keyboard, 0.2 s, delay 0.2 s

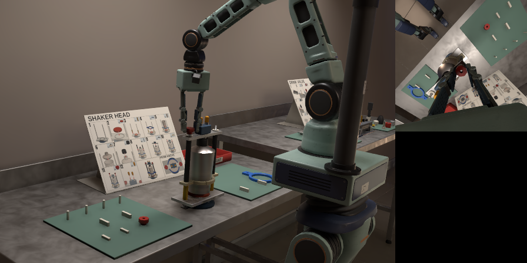R -2 335 1565, 0 100 0, -92 0 -38, 31. Base. Camera 619, 1 22 98, 100 -7 0

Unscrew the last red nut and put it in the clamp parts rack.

> r1 q10 x5
